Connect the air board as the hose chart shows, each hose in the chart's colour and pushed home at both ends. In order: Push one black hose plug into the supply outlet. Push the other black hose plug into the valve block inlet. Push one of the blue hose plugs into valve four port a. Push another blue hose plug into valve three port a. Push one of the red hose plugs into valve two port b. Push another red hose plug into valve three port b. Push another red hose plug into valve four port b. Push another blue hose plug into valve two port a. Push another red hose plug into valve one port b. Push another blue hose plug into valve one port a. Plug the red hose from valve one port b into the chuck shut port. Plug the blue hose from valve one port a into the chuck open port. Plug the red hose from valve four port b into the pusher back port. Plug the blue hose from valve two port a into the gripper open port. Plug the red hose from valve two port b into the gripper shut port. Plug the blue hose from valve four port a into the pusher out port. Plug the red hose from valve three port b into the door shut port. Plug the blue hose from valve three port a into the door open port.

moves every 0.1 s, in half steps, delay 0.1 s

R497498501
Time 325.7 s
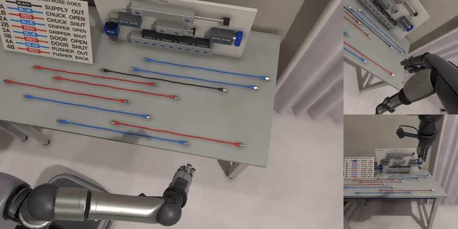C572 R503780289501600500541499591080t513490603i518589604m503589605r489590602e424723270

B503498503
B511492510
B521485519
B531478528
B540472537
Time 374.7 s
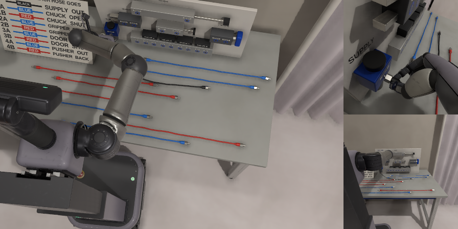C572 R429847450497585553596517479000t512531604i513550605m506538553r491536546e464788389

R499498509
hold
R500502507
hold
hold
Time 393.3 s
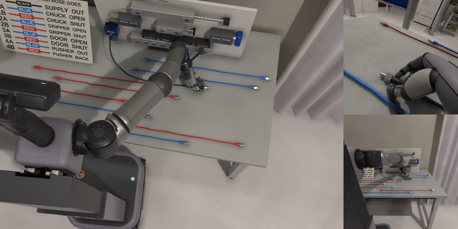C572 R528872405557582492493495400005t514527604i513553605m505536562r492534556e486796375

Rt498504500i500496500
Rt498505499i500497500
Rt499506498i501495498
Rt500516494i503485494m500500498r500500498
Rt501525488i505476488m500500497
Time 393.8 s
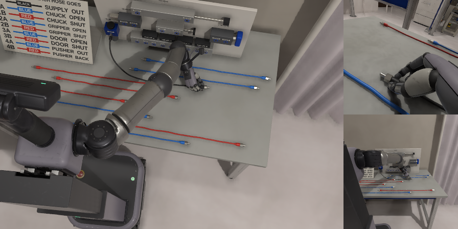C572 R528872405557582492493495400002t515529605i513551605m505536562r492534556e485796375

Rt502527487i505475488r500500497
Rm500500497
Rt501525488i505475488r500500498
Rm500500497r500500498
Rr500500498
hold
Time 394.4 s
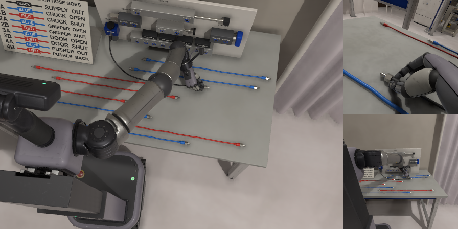C572 R528872405557582492493495400000t515531604i513550605m505536556r492534551e485796375

R499492497m500500497r500500498
R499476497
R491458499500496500500t501522490i504478490r500501498
R474444501500486500500t501514494i503485494m500501498r500501498
R455440501500478500500t500511496i502489496
R443440501500472500500r500501499
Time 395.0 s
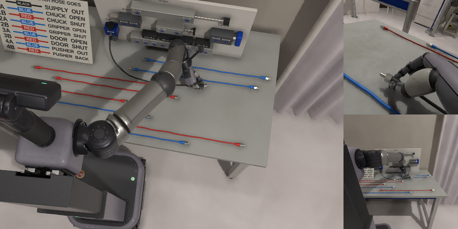C572 R526865405557582494498495400001t514530604i514550605m505537553r492535548e491787372

R438444503502468501500t501514495i502486495
R434446505502468501500t501517493i502483493r500501499
R432452508500466500500t502520492i503480491
R430462512500466500500t502522491i503478490
R430474516499464502500t502520491i504480491
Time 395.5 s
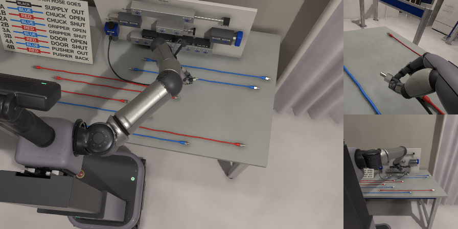C572 R510853407556582510525495403000t514531604i513550605m506537552r492536547e494776369

R429482521501462503500t502521491i504478490
R430488524502460501500t502524489i504476488
R432488525502460501500t501517493i503482492
R432490525502462501500t502519492i503481491
R432488525502462501500t501511496i502488496m500501500
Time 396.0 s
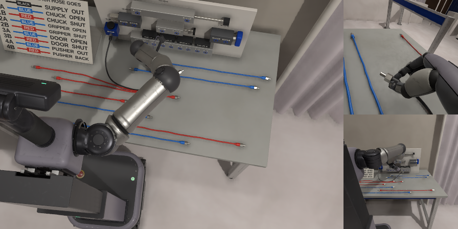C572 R497850412550583525550496413000t514531604i513550605m506537552r492536547e491772372

R430490524502460501500i502489496
R432490525502460501500i500488496
R432490525502460501500e481494517
R432486525502460501500
R432490525500460500500
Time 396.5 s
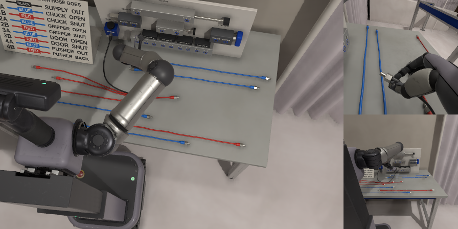C572 R482848419540582540573498432001t514531604i513551605m506538552r492536547e486769376

R433496527502460501500
R434506533502460501500
R434516537502460501500
R434522540502460501500
R433524542502460501500
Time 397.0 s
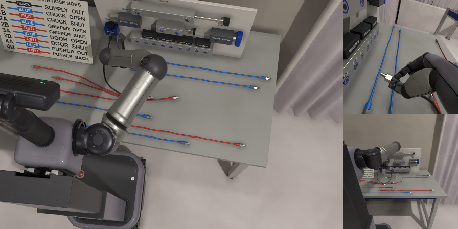C572 R467849426526582551590498457001t514531604i513551605m506538552r492536547e479769381

R435524543502462501500
R439524543502462501500t502513495i502485494
R454520542502468501500t503516494i503482493
R475514541502476501500t503518492i504480491
R492508530500486500500t503521491i504478490
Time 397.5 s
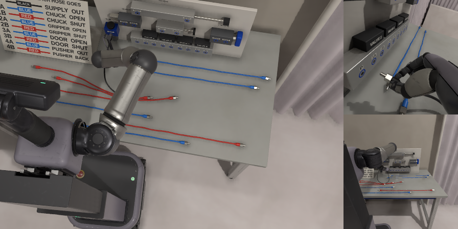C572 R455854436510582557599499483001t515531604i513551605m506538552r492536547e472772385

R500502516t502514495i503485494
Rt501510497i502488496
hold
hold
hold
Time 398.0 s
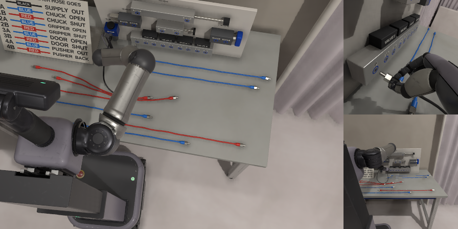C572 R454855439508582557599499487002t515530604i513550605m506538552r492536547e472772385

hold
hold
hold
hold
hold
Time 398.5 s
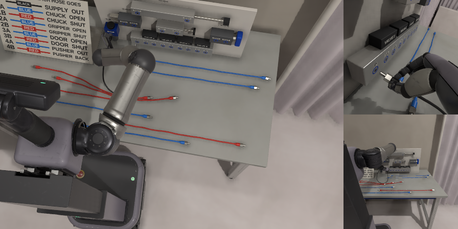C572 R454855439508582557599499487001t515530604i513550605m506538552r492536547e472772385

hold
Rt499511496
Rt499511496i501492497
Rt497497501i499504502m500498507r500498507
Rt498499502i499501502m500498510r500498509
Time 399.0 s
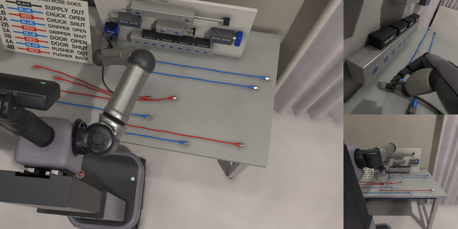C572 R454855439508582557599499487000t514536603i514545604m506538553r492536547e472772385

Rt499500502
Rt499503500i500496500
Rt500504499i501496499
Rt502515494i503485494m500500499r500500499
Rt503524488i505476487m500500497r500500497
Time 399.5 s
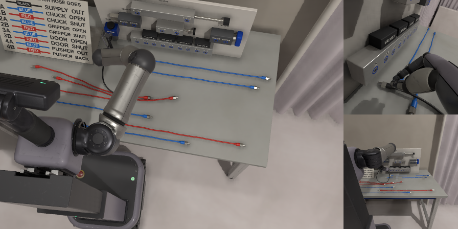C572 R454855439508582557599499487000t513536605i514545606m506536562r492534555e472772385

Rt503527485i504473484
Rt504525486m500500497r500500498
R502502501500496500500t508521489i503479487r500500499
R508508502501490498500t506506497i500497498m500499500r500500501
R518518509500482496500t505489503i498514505m500500502r500500502
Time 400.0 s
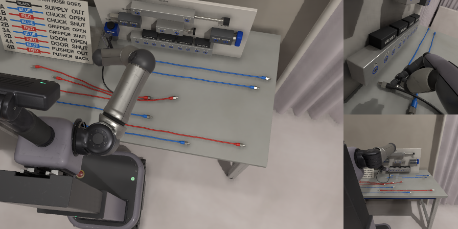C572 R455856440507582557599499489000t508546600i516530599m505537559r492534552e473772385

R528528512500472493500t504477505i497524506r500500503
R530536513500468493500t504483504i498517505m500500502
R524542510499474495500t504477505i497523505m500500502
R514542504499482497500t504486502i498514502
R506536501
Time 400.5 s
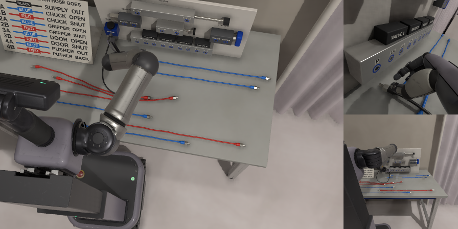C572 R460863442500582557600495507007t512525604i514553605m505537562r492534555e475775384

R500526500501496498500i499503500
hold
hold
hold
R499498497
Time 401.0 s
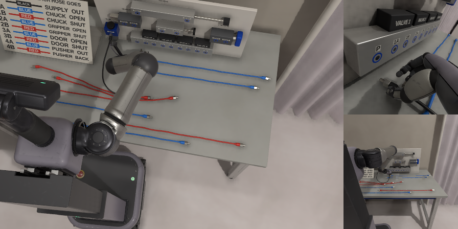C572 R461867442499582557599494510015t513520604i513558605m505537562r492534555e474778385

hold
R498502499500504500500
R496510500500516500500
R493518500500522500500
R491520499500518500500
R494516499
hold
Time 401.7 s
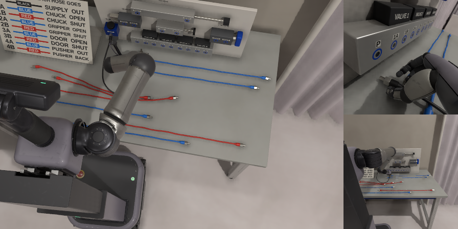C572 R460870442505582557600494500015t513520604i513558605m505537562r492534555e471782386

hold
hold
Rt500505500i500496500
hold
Ri500495500
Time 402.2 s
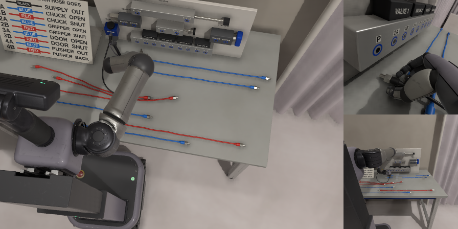C572 R460871442505582557600494499010t513523604i513556605m505537562r492534555e470782386

Rt499504500i500495500
Rt499504500i500495500
Ri501495500
Rt500504500i501495500
Rt500502499i500497499
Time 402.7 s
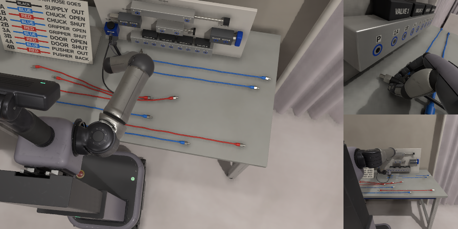C572 R460871442505582557600494499004t513527605i513550606m505537562r492534555e470782386

Rt501507498i501494498m500500499r500500499
Rt501511496i502490496m500500497r500500497
Rt500508498i501493498
Rt500504499i500496499m500500497
Rm500500497r500500498
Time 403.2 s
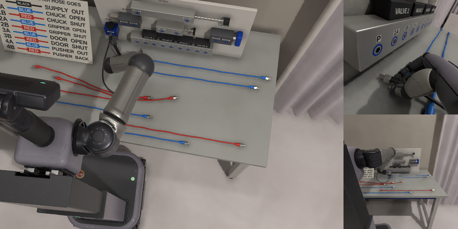C572 R460871442505582557600494499003t513528604i513550605m506537559r492534553e470782386

Rr500500498
Rm500500498
hold
R499496497
R497490493e509498496
R494480487502502501500
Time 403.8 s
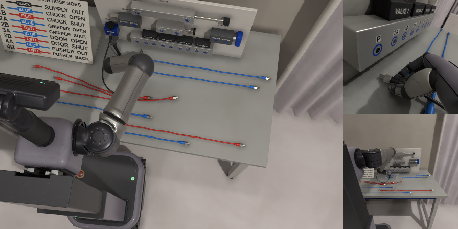C572 R460871442505582557600494499003t513528604i513550606m506537556r492534551e471782386

R489468484506508501500
R486460485511514502500
R484458488512518503500
R482456491514520504500
R480454498514520504500
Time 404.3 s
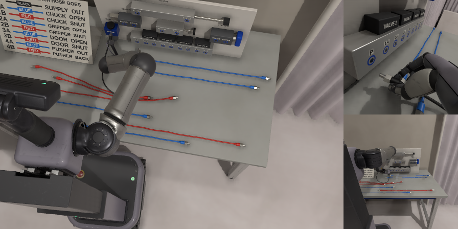C572 R457862439510577563599497488003t513528604i513550606m506537556r492534551e472778386

R480458502512520503500
R484464504510516503500
R488474504508512502500
hold
hold
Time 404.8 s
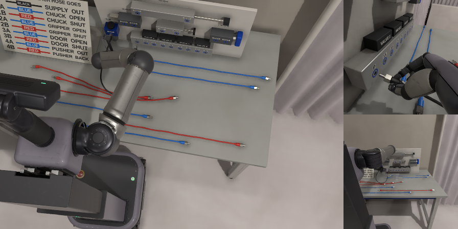C572 R455856440515574566598500478003t512528604i513550606m506537556r492534551e470776386

hold
hold
R498498499497500501500t502506499i501494498r500501499
R499496502493500500500t502507498i501493497m500500499
R500496504487500502500t502509498i502491497m500500498r500501498
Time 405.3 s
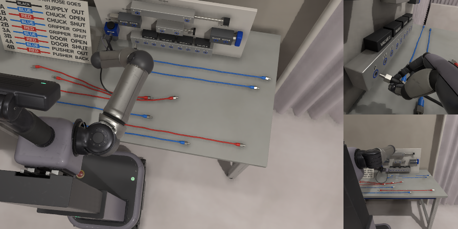C572 R455856440515575565598500478003t513528605i513550605m506537556r492535550e470776386

R500496504485500502500
R500496504485502502500m500500498r500501498
R500496504485502502500i501491497
R500496504487502502500
R501498503490500501500
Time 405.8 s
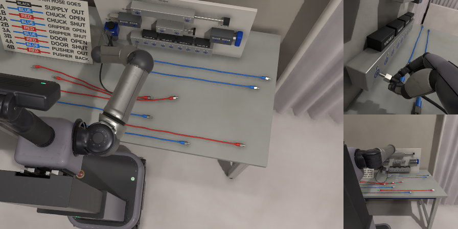C572 R455856441514582556597499477002t513528605i514550605m506537554r492536548e470775386

hold
hold
hold
R497498501t501509497i501490497m500501499
R496498502t501510497r500500499
R494498506
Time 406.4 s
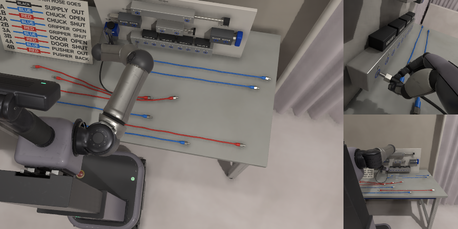C572 R455856442514583554597499477003t513528605i513550605m506538553r492536548e470775386

R498498508
R499496509495500501500i502489496
R500494507492498502500
R500492507489498503500t503511496i502488496
R501494510490498501500t503514495i502486495
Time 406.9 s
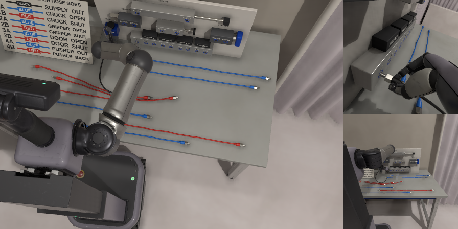C572 R455856443513585551598499478003t512529604i513550605m506538553r492536547e470775386

Rt504516494i503484493
Rt505517494i504481492
Rt506518493i504480491
R498496503500500500500t507520492i504480491
hold
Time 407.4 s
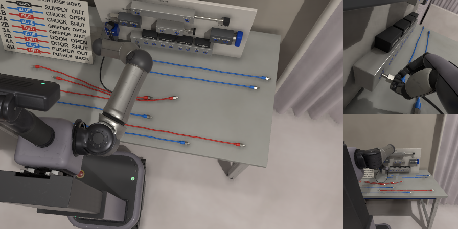C572 R456856444512587548598499478000t511531604i513547605m506538553r492536547e470775386

hold
hold
hold
R499498502
R501500503
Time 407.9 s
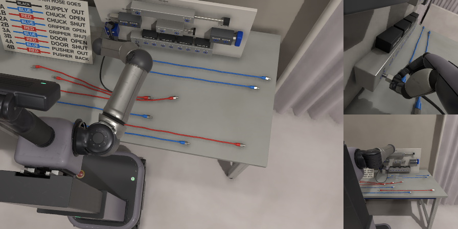C572 R456855444512587548598499478000t512531604i513547605m506538553r492536547e470775387

R500500504
R500500507
R499498509
R501498510
hold
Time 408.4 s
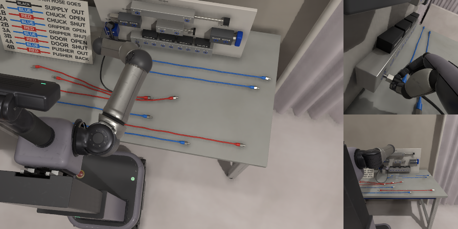C572 R456856445512587548598499478000t512531604i513547605m506538553r492536547e469775387

hold
hold
R499498506t508528485i506473485
R498498508t508530483i506471483
Rt509531483i507470482
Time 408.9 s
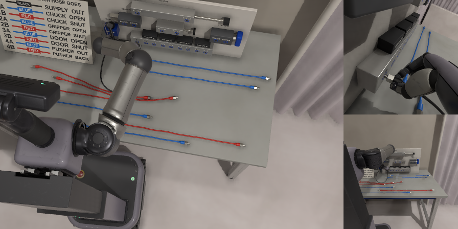C572 R456856445512587548598499478000t511532603i513548605m506538553r492536547e469775387

R499498509
R501498510
R501500510
R501500510
R500500512
R499500513
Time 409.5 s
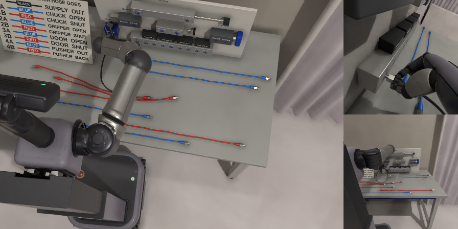C572 R456856446512587547598499478000t511532603i513548605m506538553r492536547e469776387

R501498514
R501498514
R501498517
hold
R501500517
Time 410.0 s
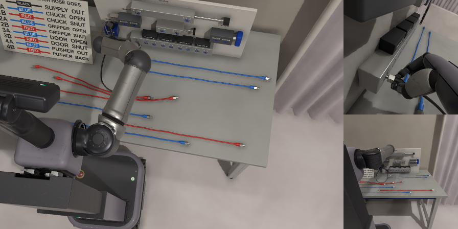C572 R456856446512587547598499478000t510532603i513548605m506538553r492536547e468776387

R501500517t512530483
R501502517
R501500517t507529484i507469481
hold
hold
hold
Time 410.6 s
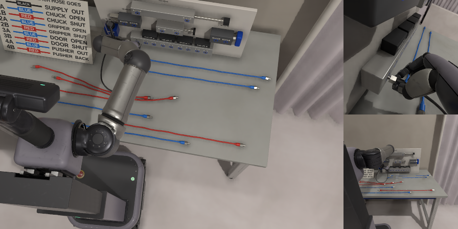C572 R456856447512587547598499478000t507533603i514546605m506538553r492536547e468776387

R500500512
hold
R498500511
R498502511
hold
R500504512
hold
R501502510
hold
R501500510
hold
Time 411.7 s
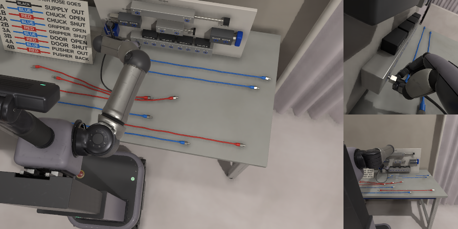C572 R456856447512587547598499478000t507533603i514546605m506538553r492536547e468776387

R498502511
R500504512
R501504510
hold
R501502510
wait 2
R500500504
R500500500t508522490i505477488
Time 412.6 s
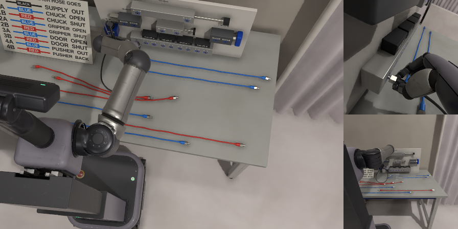C572 R456856447512587548598499478000t507533603i514546605m506538553r492536547e468776387

Rt503508498i502492497
R499500497503498499500t500499500i500501500
R498500487513494498500t500498500i500502500
R496500479523490497500t500497500i499503500
R497500477t500497500i499504500
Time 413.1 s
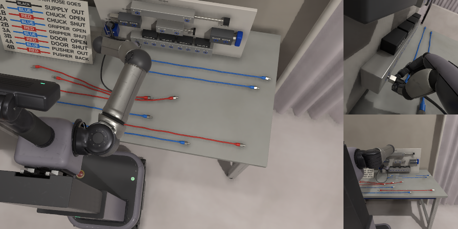C572 R456856446511585552598499480001t508530603i514548605m506538553r492536547e470775386

R496498484510496499500t502492500i499508500m500498503r500499504
Rt504491501i499509500m500499503r500498505
Rt504494501i499506500m500500505r500498506
R498500499i500501500m500500505r500499505
Rm499500505
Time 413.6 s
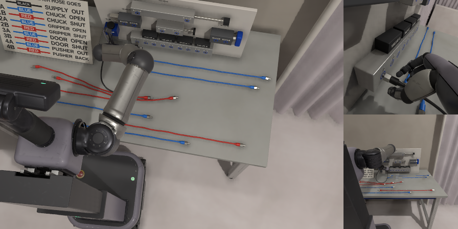C572 R455856444510581557598500483015t511521604i512559605m506537557r492534552e471774386

Rt501500500m499500502r500500502
Rt501505500i500496500m500500503
Ri500496500r500500501
R501498498i500495500m500500502
Rt500504500i500495500
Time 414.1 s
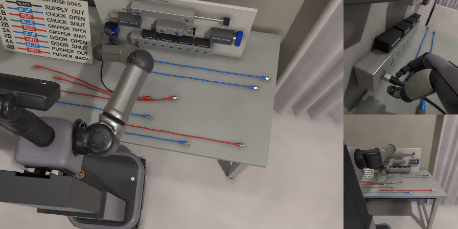C572 R455856444510581557598500483009t513524604i513555605m505537562r492534555e471775386

Rt500504500i500495500
R498498499t500504500i501495500
Rt500504500i501495500
Rt501511496i502488496m500500499r500500499
Rt502523490i504477489m500500497r500500497
